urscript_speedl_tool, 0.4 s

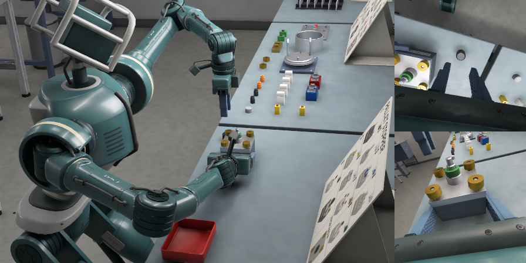R 46 917 1609, 22 29 93, 97 0 -23, 84. L 26 841 1757, 0 100 0, 23 0 97, 37. Base. Camera 943, -3 46 89, 100 7 0

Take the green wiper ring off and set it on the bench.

speedl(in_tool([0.000, 0.000, 0.000, 0.00, 0.00, 0.00]), a=5) # right
rq_move(84) # right
speedl(in_tool([-0.056, -0.118, -0.054, 0.00, 0.00, 0.00]), a=5) # left
rq_move(170) # left
set_base([0.000, 0.000, 0.000])
